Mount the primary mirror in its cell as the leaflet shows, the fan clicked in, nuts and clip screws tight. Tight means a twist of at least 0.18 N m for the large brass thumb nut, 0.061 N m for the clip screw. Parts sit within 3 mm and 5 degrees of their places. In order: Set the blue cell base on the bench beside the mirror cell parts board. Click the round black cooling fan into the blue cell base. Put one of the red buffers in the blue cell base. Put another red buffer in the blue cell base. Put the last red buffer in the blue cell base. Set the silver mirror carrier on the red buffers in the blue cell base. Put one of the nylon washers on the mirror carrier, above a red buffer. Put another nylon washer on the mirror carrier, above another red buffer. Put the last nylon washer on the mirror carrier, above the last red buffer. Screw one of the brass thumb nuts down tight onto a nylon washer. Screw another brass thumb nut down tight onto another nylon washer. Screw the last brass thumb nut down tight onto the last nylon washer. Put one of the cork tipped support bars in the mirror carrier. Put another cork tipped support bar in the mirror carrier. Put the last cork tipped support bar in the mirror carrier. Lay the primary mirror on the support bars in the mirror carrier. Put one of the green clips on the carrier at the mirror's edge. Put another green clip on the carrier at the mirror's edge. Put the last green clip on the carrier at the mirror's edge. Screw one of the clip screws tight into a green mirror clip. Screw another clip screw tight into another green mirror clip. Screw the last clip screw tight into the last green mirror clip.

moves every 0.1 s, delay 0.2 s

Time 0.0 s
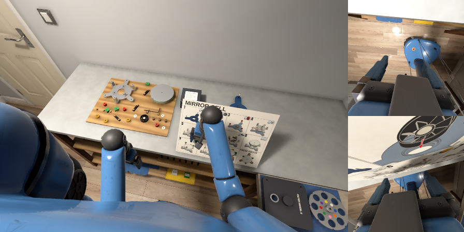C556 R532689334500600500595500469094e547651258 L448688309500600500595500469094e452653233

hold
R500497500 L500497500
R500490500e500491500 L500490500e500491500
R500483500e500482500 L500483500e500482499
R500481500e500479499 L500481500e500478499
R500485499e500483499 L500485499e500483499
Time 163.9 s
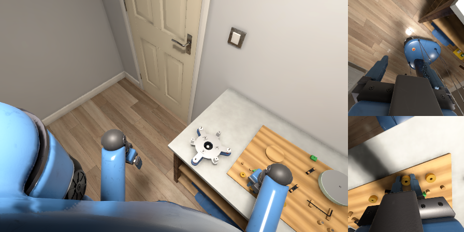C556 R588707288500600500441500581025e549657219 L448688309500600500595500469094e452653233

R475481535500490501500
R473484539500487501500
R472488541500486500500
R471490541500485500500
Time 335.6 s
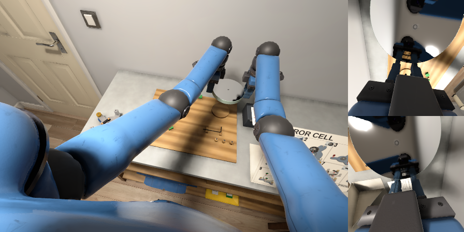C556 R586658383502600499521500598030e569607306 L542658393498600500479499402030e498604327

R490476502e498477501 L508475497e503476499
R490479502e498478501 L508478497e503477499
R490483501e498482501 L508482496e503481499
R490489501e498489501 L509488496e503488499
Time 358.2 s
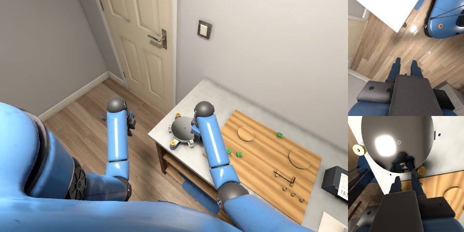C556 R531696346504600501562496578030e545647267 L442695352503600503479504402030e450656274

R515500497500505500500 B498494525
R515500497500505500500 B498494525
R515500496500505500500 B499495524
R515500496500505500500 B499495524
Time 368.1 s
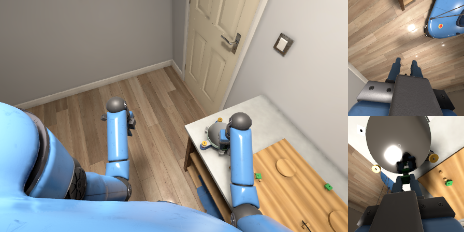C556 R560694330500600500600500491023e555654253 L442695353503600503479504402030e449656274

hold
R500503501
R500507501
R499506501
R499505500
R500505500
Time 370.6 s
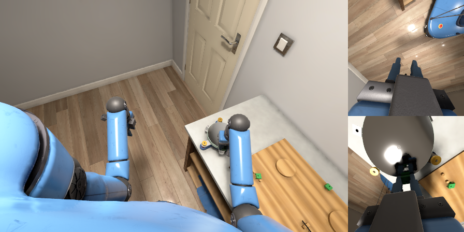C556 R560698331500600500600500491023e555654253 L442695353503600503479504402030e449656274

hold
R500502499
R500503499
R500502500
hold
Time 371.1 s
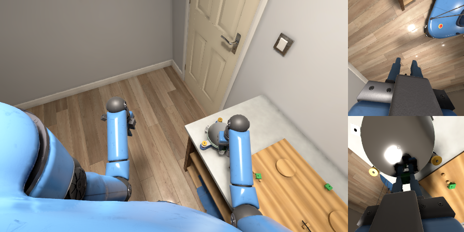C556 R560698331500600500600500491023e555654252 L442695353503600503479504402030e449656274

hold
R500501500500500500514
R500501500500500500510
hold
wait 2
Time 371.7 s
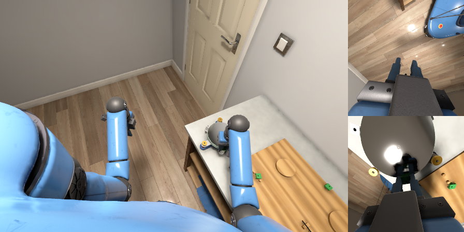C556 R560699331500600500600500491030e555654252 L442695353503600503479504402030e449656274

hold
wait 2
R500491500
R503484499
R518486493500501500500
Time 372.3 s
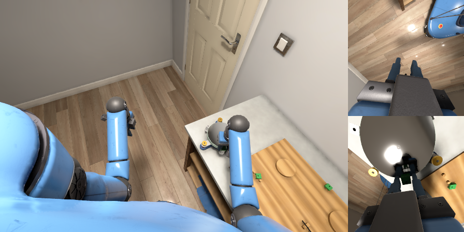C556 R560699331500600500600500491033e555654252 L442695353503600503479504402030e449656274

R535492487500503500503
R545496484500505500500
R548498483500507500500
R549499482500510500500
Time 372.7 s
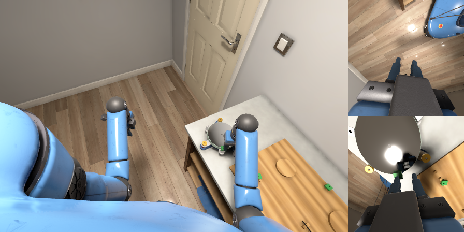C556 R568693328500600500599500489033e557654251 L442695352503600503479504402030e450656274

R548499482500512500500
R548499483499513500500
R549499483499513499500
R549500483500513499500
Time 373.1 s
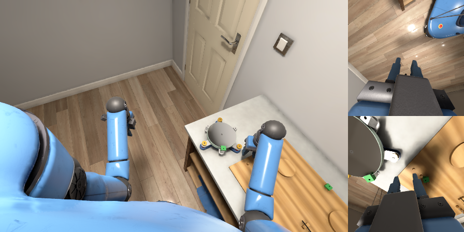C556 R592693319499600500596501472036e563654248 L442695353503600503479504402030e449656274

R549501482500513499500
R549502482500513499500
R549502483500513499500
R548502483500513500500
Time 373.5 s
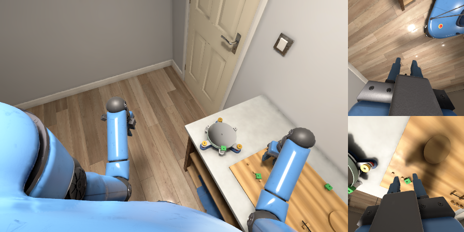C556 R611693312500600500590501456036e568654248 L442695352503600503479504402030e449656274

R548503483500513500500
R549504483499513499500
R549504483499513499500
R548505483500513499500
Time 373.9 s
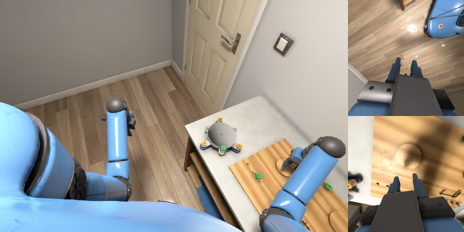C556 R632694305499600500579501439036e577651250 L442695353503600503479504402030e449656274

R548507483500513499500
R548508483500513499500
R547510484500512499500
R545513484500510499500
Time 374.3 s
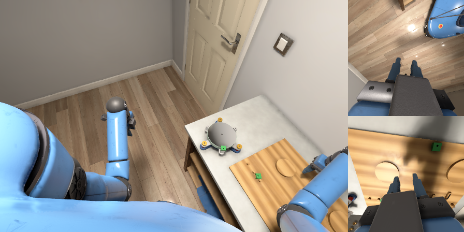C556 R657697296500600500563500423036e592645252 L442695353503600503479504402030e449656274

R541514485500508500500
R531514489500506500500
R521512494500504499500
R510507497
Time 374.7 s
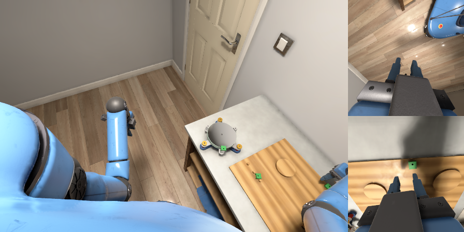C556 R674703290499600500552500415036e603638253 L442695353503600503479504402030e449656274

hold
hold
hold
hold
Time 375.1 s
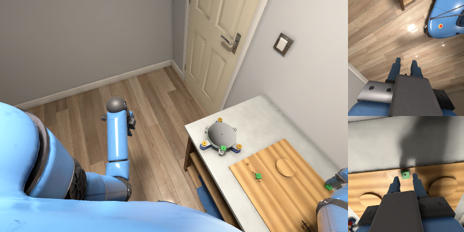C556 R679706288500600500549500413036e609633254 L442695352503600503479504402030e449656274

hold
hold
R500506501
R500512501
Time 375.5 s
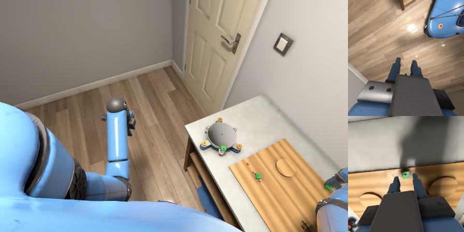C556 R679706288500600500549500413036e608634254 L442695353503600503479504402030e449656274

R500512501
R500510501
R500508500
R500505499
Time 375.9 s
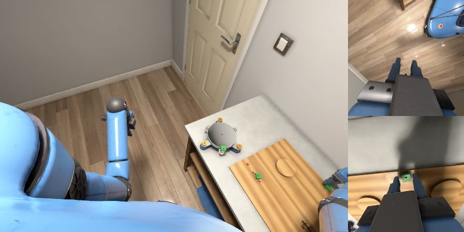C556 R679710288500600500549500413036e610632254 L442695352503600503479504402030e449656274

R500502500
hold
hold
R500500499500501500464
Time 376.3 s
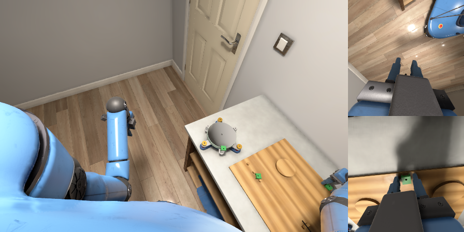C556 R679713288500600500549500413036e610632255 L442695353503600503479504402030e449656274

hold
hold
hold
hold
hold
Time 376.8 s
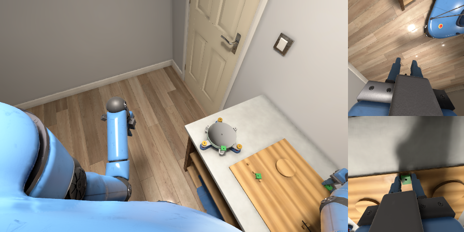C556 R679713288500600500549500413024e610632255 L442695353503600503479504402030e449656274

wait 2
R497491502
R492483506
R480479514
R468477522
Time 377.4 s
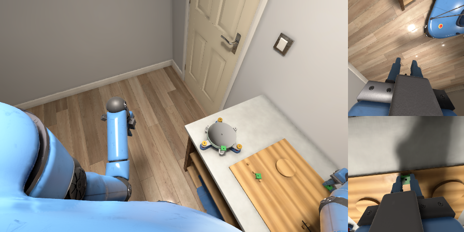C556 R678710289500600500549500413023e608634254 L442695353503600503479504402030e449656274

R461480527
R458484530500501500500
R457488531
R457490531500501501500
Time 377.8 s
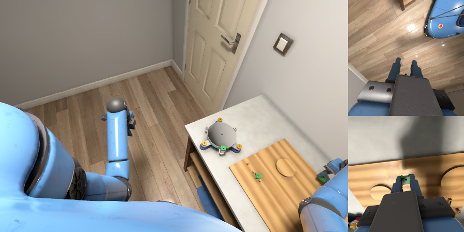C556 R665701299501600500548499413023e596642256 L442695353503600503479504402030e449656274

R458492531
R457493531500501501500
R456494531
R457495530501501500500
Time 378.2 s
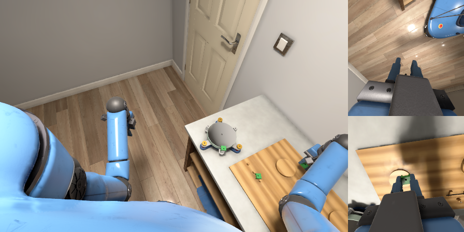C556 R648697311501600500547499412023e588644258 L442695353503600503479504402030e449656274

R457496531501502500500
R456497531
R457497531500501501500
R457497531500501501500
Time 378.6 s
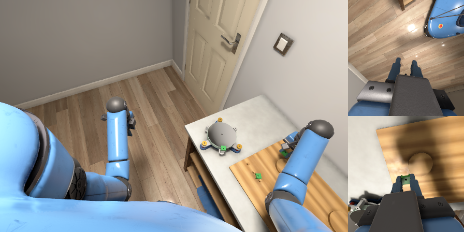C556 R626695326501600500545500411023e578646263 L442695353503600503479504402030e449656274

R457498531
R457499530500501500500
R457499530
R457499531501501501500
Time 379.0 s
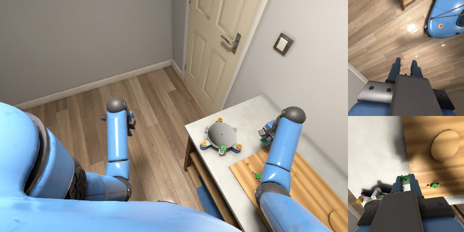C556 R607694340500600499544499410023e572644270 L442695352503600503479504402030e449656274

R458499530501501501500
R460500528501501500500
R469500522
R478500516
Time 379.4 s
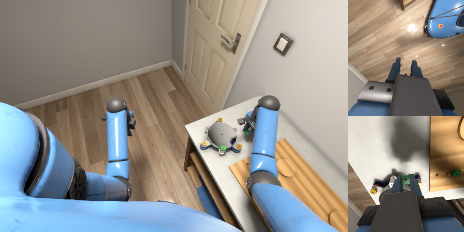C556 R588694354500600500542500409023e566641278 L442695352503600503479504402030e449656274

R489500508
hold
hold
hold
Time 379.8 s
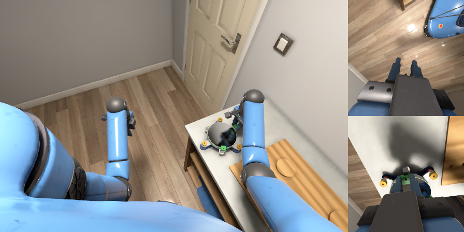C556 R580694359501600500542500409023e564639281 L442695352503600503479504402030e450656273

hold
hold
hold
R500503500
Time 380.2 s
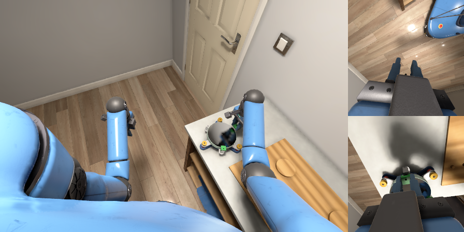C556 R580694359500600500542500409023e564639281 L442695352503600503479504402030e449656274

R500506500499501500500
R500506499
R500504500
R500505500
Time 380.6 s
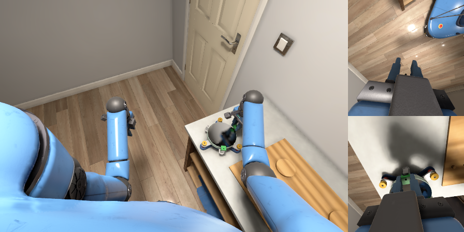C556 R580696359500600499541499409023e564639281 L442695353503600503479504402030e449656274

R500504500
R500504500
hold
hold
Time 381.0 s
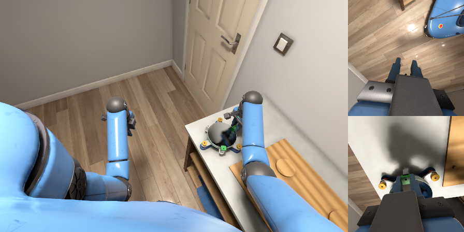C556 R581697360501600500541499409023e565638282 L442695353503600503479504402030e450656274

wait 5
R500501499
R500498499
hold
hold
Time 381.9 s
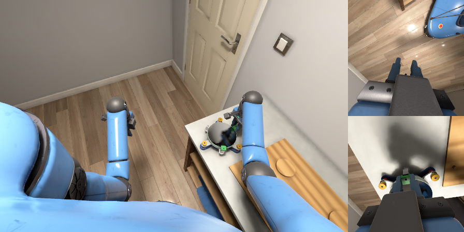C556 R580697359500600499541499409023e564639281 L442695353503600503479504402030e449656274

R500500500
R500502500
R500504500
R500504500
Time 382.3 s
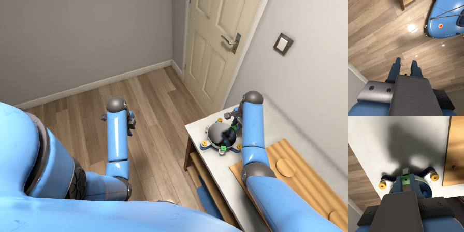C556 R580697359500600499541499409023e564639281 L442695353503600503479504402030e449656274

hold
hold
hold
R500501500
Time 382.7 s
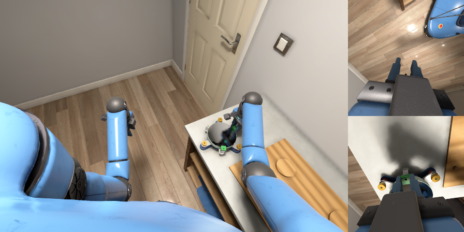C556 R580698359500600499541499409023e564639281 L442695352503600503479504402030e449656274

R500503500
hold
hold
R500501500500500500514
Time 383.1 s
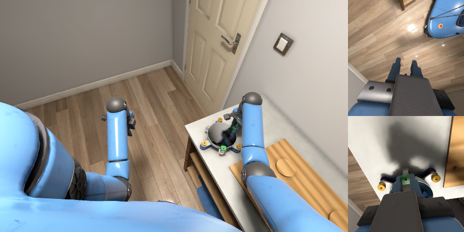C556 R580699359500600500541499409023e564639281 L442695353503600503479504402030e449656274

R500501500500500500510
hold
hold
hold
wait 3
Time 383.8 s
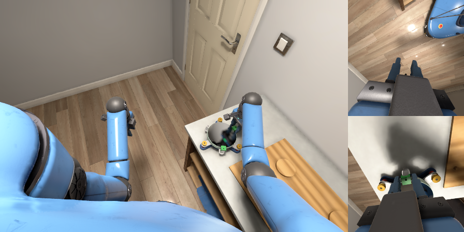C556 R580699359500600499541499409033e564639281 L442695352503600503479504402030e449656274

R500491499
R502483495
R507486479500502500500
R513493462500506500503
R517498452500510500500
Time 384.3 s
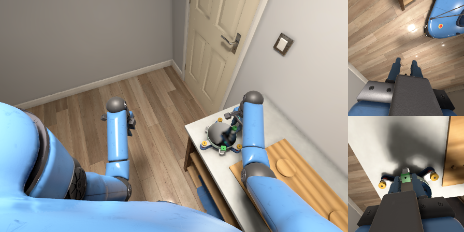C556 R581695358500600500541500409033e564639280 L442695352503600503479504402030e449656274

R518500448500513500500
R518503447500514500500
R518505448499514500500
R518508449499515500500
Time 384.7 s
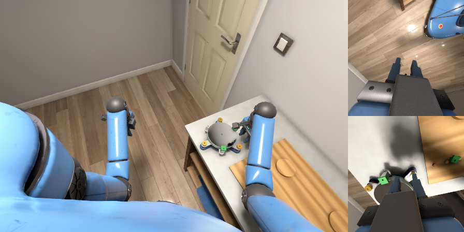C556 R587693340500600500528500404033e564649264 L442695353503600503479504402030e449656274

R517511450499515500500
R516515451499514500500
R515519455500513500500
R512520467500511500500
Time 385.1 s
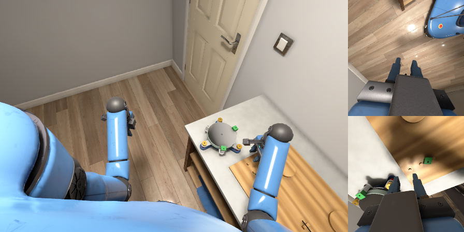C556 R595696317500600500507500400036e562655246 L442695352503600503479504402030e449656274

R507517480499507500500
R503510491499503500500
hold
hold
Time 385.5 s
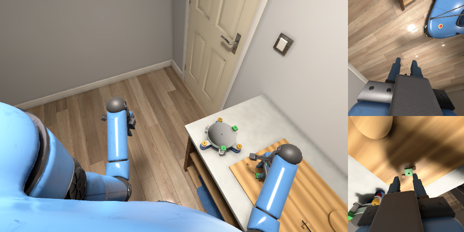C556 R600705302499600500490500400036e558657235 L442695353503600503479504402030e449656274

hold
hold
hold
R500500500
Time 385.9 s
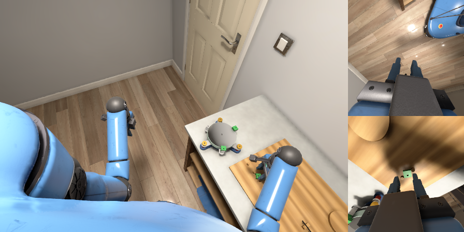C556 R600705302500600500490500400036e558657235 L442695352503600503479504402030e449656274

hold
hold
R501506498
R501512495500501499500
R500512496
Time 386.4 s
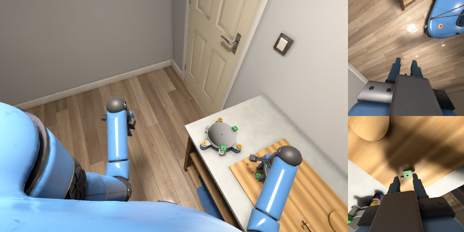C556 R600706302500600500490500400036e558657235 L442695352503600503479504402030e449656274

R500509499
R501507500
R500506500
hold
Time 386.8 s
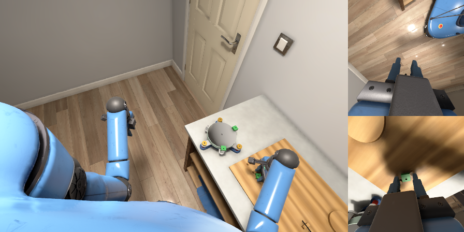C556 R601710301500600500489500401036e558657234 L442695353503600503479504402030e449656274

R500500500
R500499500500500500464
hold
R500500500
hold
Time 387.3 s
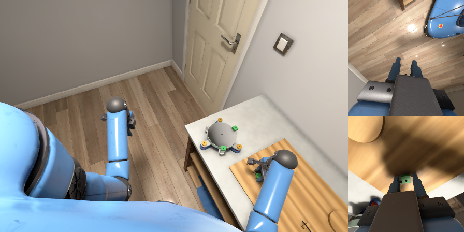C556 R601712300500600499489500401036e558657233 L442695353503600503479504402030e449656274

hold
hold
hold
hold
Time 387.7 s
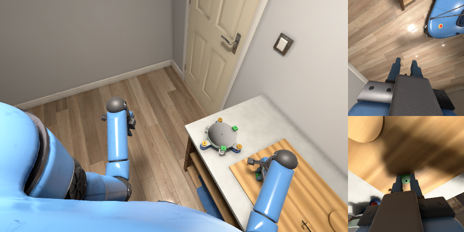C556 R601712300500600499489500401023e558657233 L442695353503600503479504402030e449656274

R500490500
R498480502
R490474511500501500500
R480473522500503501500
R472476531500506501500
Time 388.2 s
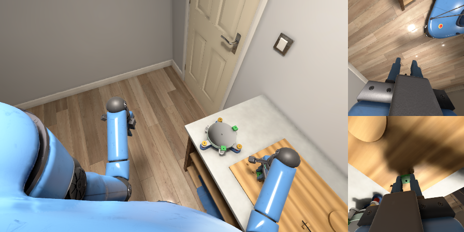C556 R600706301501600500489500401023e558657234 L442695353503600503479504402030e449656274

R468481536500508500500
R466486539500509500500
R465489539500510501500
R464491540501511501500
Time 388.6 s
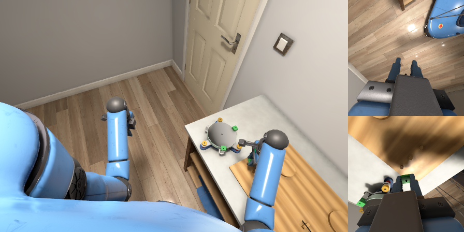C556 R587696316501600499479500402023e559656242 L442695353503600503479504402030e449656274

R464493540501511501500
R464495540500510500500
R464496540500510500500
R464498540501510501500
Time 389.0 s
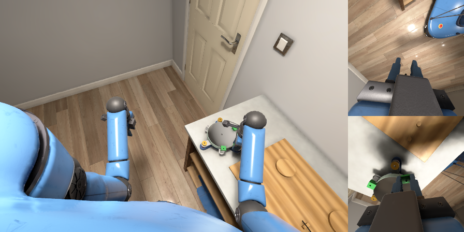C556 R571693333500600499464499407023e559653255 L442695353503600503479504402030e449656274

R465499540501510501500
R465500539501510500500
R467501537501509500500
R474502529501507500500
